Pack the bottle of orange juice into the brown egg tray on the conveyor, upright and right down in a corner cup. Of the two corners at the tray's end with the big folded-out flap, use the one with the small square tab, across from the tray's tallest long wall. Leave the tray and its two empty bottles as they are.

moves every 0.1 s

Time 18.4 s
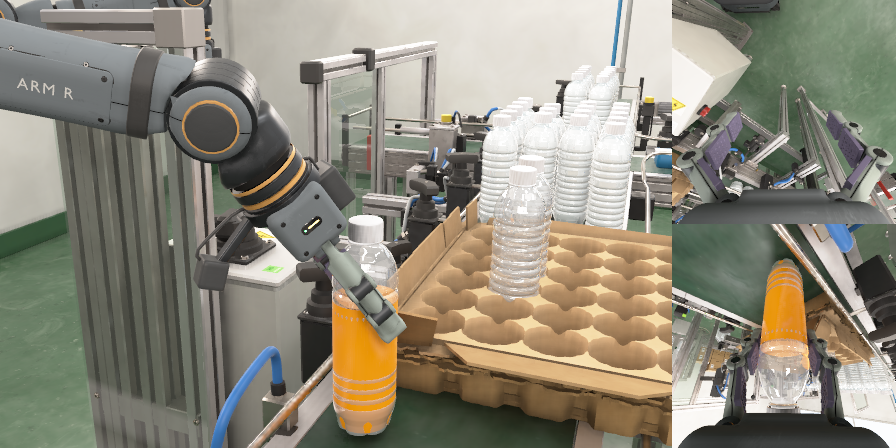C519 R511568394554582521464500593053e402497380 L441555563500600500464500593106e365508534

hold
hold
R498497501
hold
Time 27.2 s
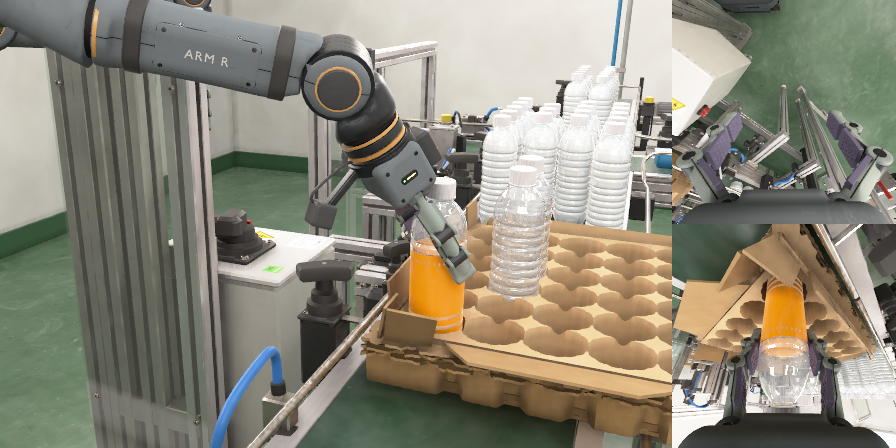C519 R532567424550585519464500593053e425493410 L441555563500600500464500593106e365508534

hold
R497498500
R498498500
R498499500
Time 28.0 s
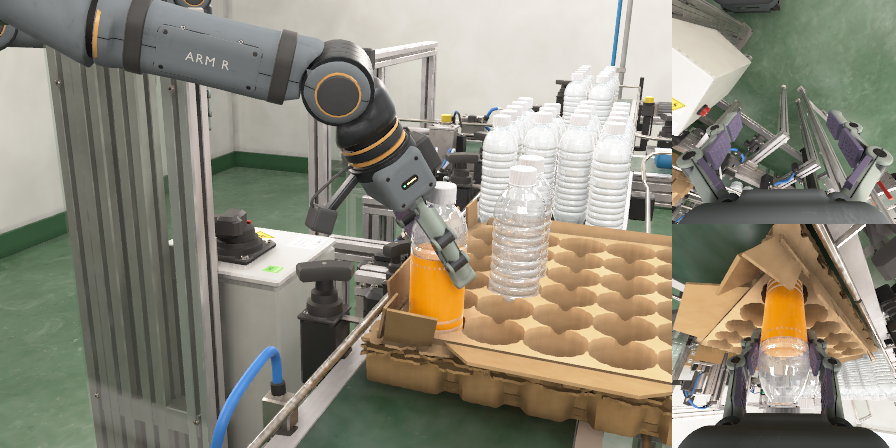C519 R532568423550585519464500593053e426492411 L441555563500600500464500593106e365508534

hold
R498498501
hold
R498498501
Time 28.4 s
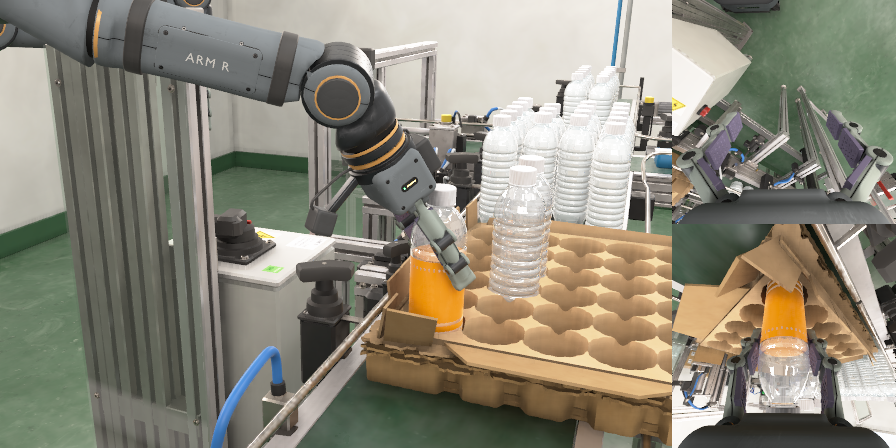C519 R532568423549585519464500593053e426492411 L441555563500600500464500593106e365508534

R497498500
R497498500
R497499500
hold
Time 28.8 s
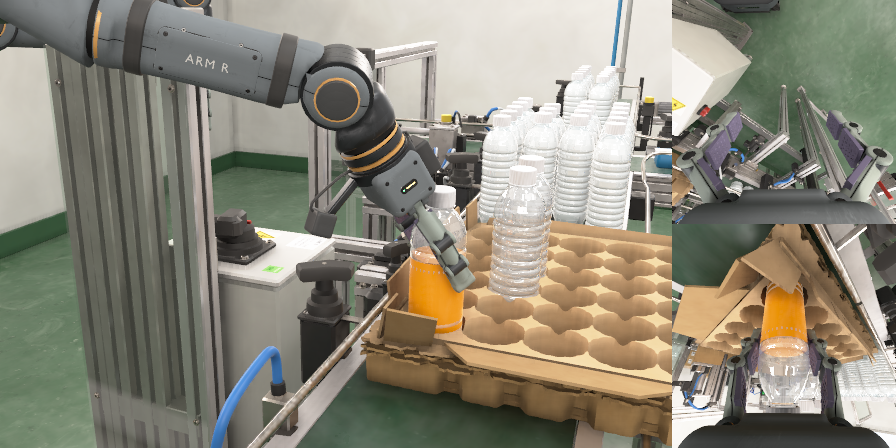C519 R532569423550585519464500593053e426492411 L441555563500600500464500593106e365508534

R498498501
R498499501
hold
R498500500
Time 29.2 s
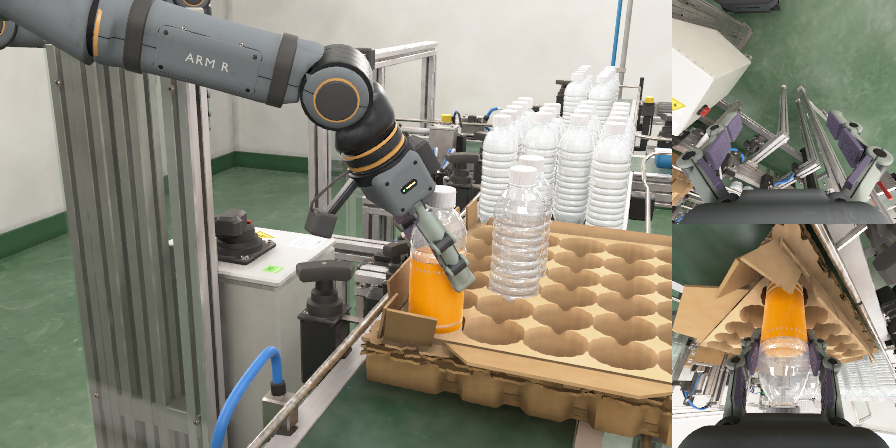C519 R532569423550585519464500593053e427492412 L441555563500600500464500593106e365508534

hold
R498501500
R498497500
hold
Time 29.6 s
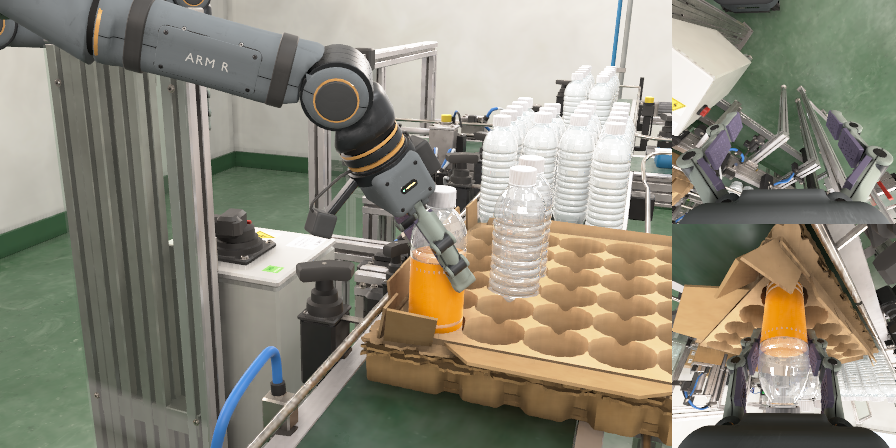C519 R532569423550585519464500593054e427491412 L441555563500600500464500593106e365508534

hold
hold
hold
hold
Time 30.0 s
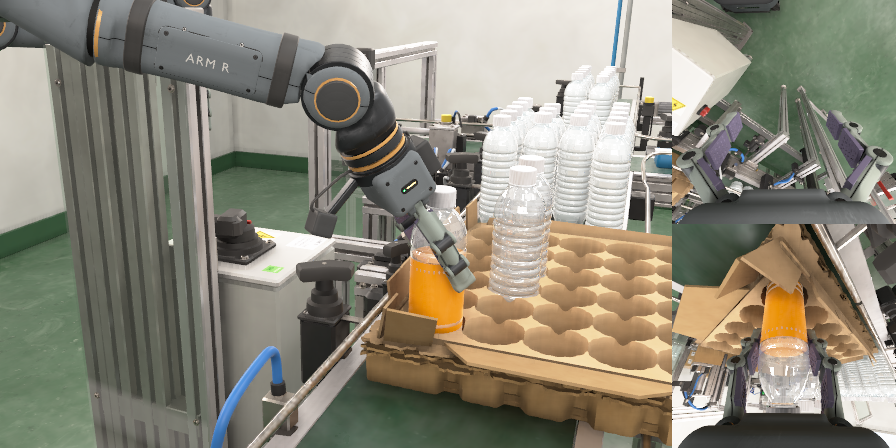C519 R532569423550585519464500593053e427492411 L441555563500600500464500593106e365508534

R498498500500500500537
hold
hold
hold
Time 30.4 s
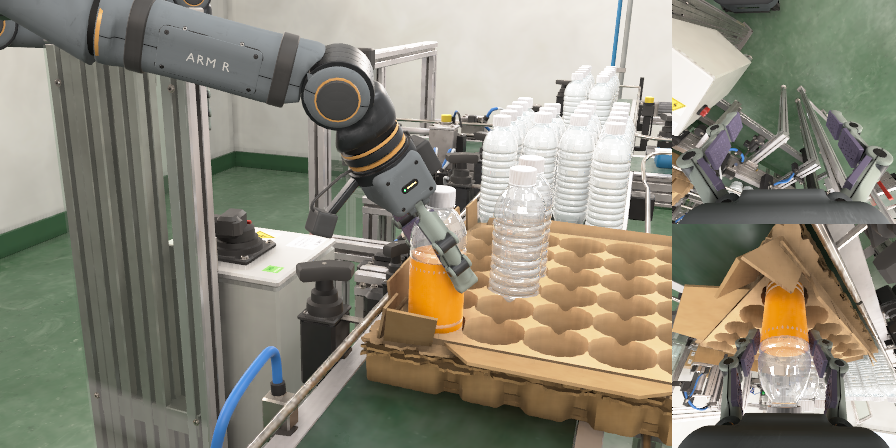C519 R532569423549585519464500593070e427491411 L441555563500600500464500593106e365508534

R498499501
hold
hold
hold
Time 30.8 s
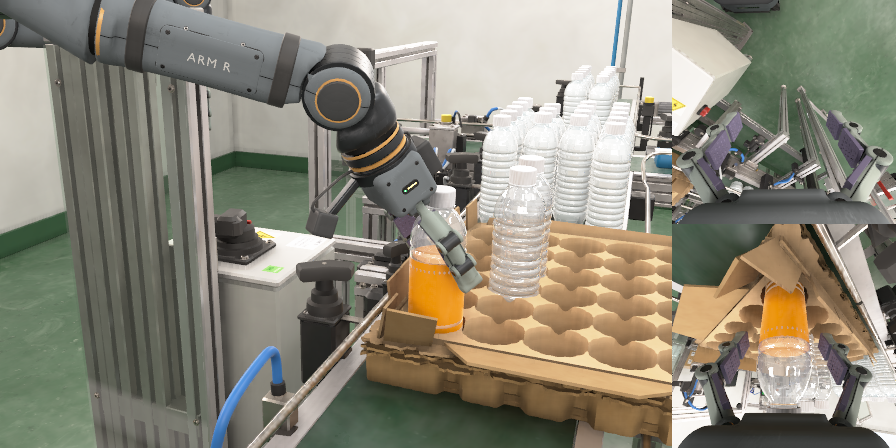C519 R532569423549585519464500593091e427491412 L441555563500600500464500593106e365508534

hold
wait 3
R497498500
hold
hold
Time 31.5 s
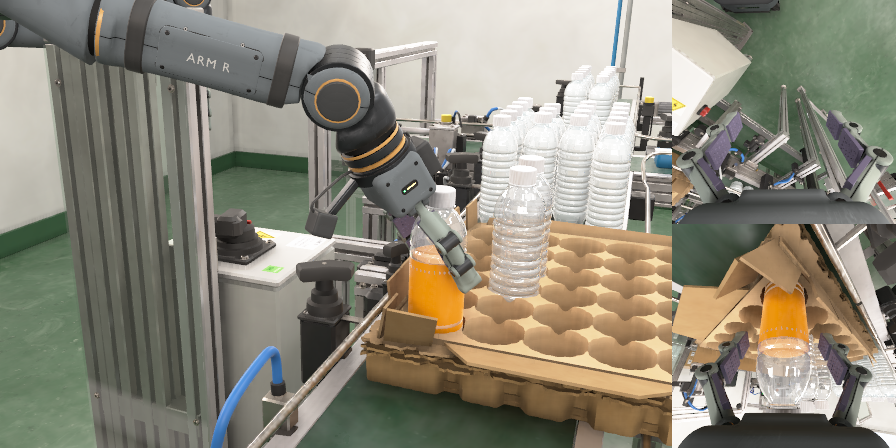C519 R532569423549585519464500593091e427491412 L441555563500600500464500593106e365508534

hold
R497496500
R495495500
R494491499
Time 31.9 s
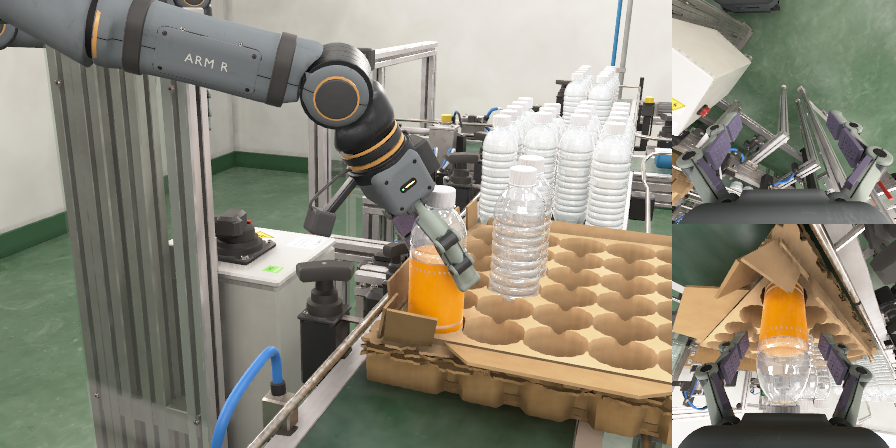C519 R531568423549585519464500593091e426492411 L441555563500600500464500593106e365508534

R492488498500500500503
R490484497500500500503
R488482496500500500504
R486478496
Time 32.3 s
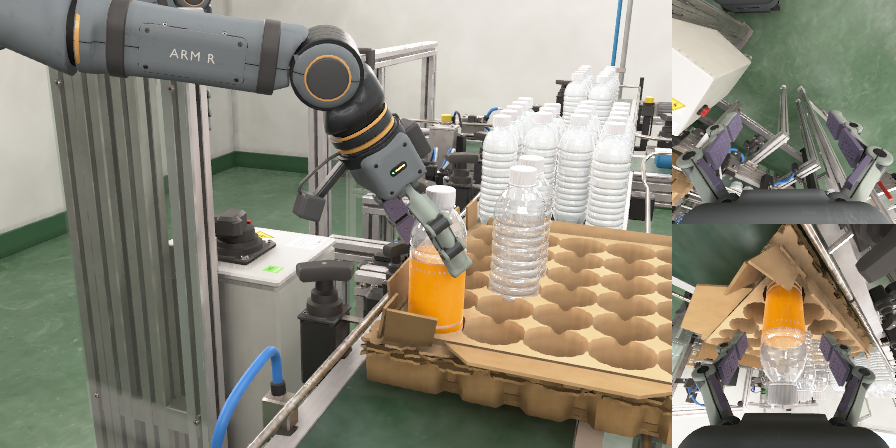C519 R528563422549585519464500593094e421496407 L441555563500600500464500593106e365508534

R484476496
R483473495
R482472494500500500504
R482471493
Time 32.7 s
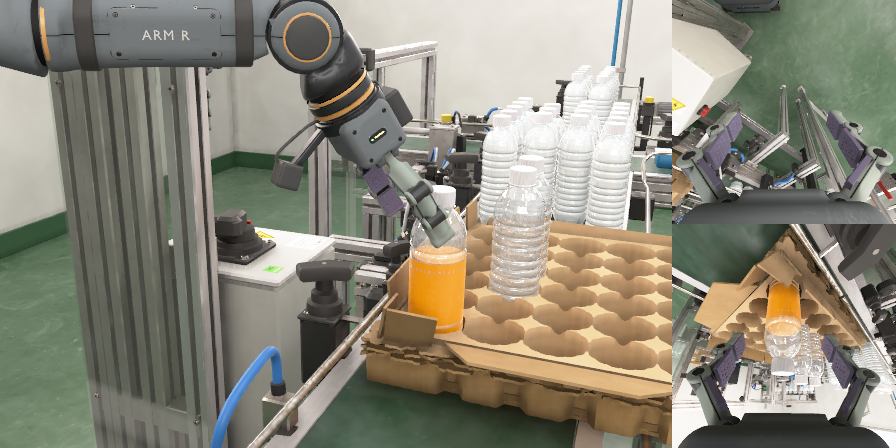C519 R523555420550585519464500593098e415499400 L441555563500600500464500593106e365508534

R481470494
R481469494
R481469493500500500503
R482469493
